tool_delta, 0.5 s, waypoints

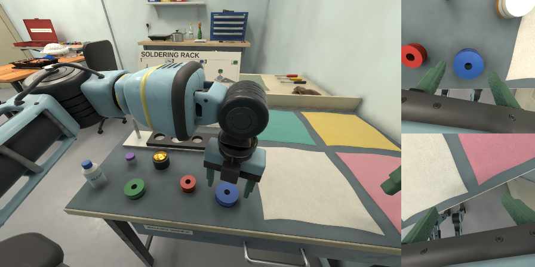R 404 244 134, 0 100 0, 94 0 -34, 110. L 66 318 204, 0 100 0, 94 0 -34, 75. Base. Head 20 38. Camera 1169, 0 61 79, 100 0 0

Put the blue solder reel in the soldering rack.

R500500500 L501500535500500500497 E500501
